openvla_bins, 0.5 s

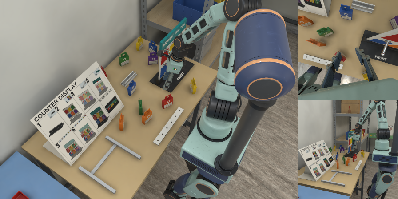R 87 -93 1418, -23 58 78, 6 -79 60, 56. Base. Camera 2018, 0 -62 -79

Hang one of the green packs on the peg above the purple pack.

54 170 97 126 114 116 104 128 128 128
